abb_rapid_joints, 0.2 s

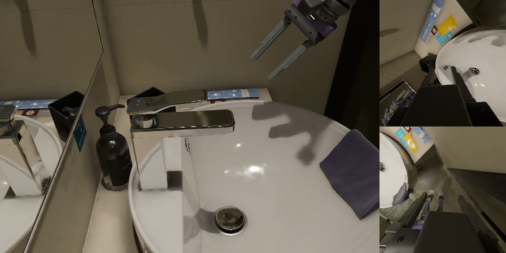R joints -11 15 72 -2 82 11, 484 -85 1111, 0 0 -100, 0 -100 0, 80. L joints -5 11 102 -24 53 -70, 579 197 1001, 52 27 -81, -84 -2 -54, 41. Torso joints 280. Camera 274 719 1319, 56 -55 -62, -73 -69 -4
T_ROB_R: MoveAbsJ [-10.8,15.2,71.9,-1.6,82.0,10.8], vmax, fine, tool0;
T_ROB_R: g_MoveTo 80.0;
T_ROB_L: MoveAbsJ [-5.2,11.4,101.6,-23.9,53.2,-69.7], vmax, fine, tool0;
T_ROB_L: g_MoveTo 41.0;
Set_torso [280.0];

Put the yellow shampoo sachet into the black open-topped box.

T_ROB_R: MoveAbsJ [-10.7,15.2,71.9,-1.5,82.0,10.8], vmax, fine, tool0;
T_ROB_L: MoveAbsJ [-9.4,16.7,108.7,-31.9,50.0,-77.2], vmax, fine, tool0;
